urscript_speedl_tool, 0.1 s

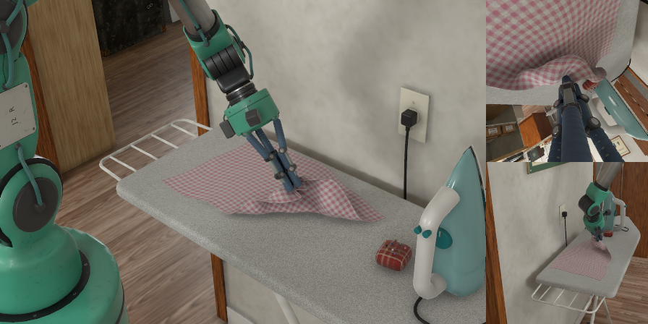R 50 888 1270, 44 79 -43, 67 3 74, 6. Camera 1845, -3 55 84, 100 6 0

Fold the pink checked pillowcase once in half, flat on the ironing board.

speedl(in_tool([0.133, 0.085, -0.062, 0.09, -0.68, 0.18]), a=5)
rq_move(254)
